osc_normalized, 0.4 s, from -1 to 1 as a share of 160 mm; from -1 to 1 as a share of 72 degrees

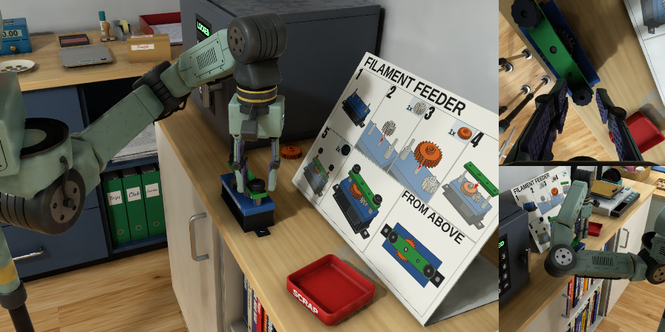R 583 -41 963, 1 -1 -100, 88 -47 1, 38. Base. Camera 343 -724 1405, 27 82 -50, 95 -31 0

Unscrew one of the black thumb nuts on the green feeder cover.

[0.006, -0.002, 0.000, 0.000, 0.000, 0.000, 1.00, 0.000, 0.000, 0.000]
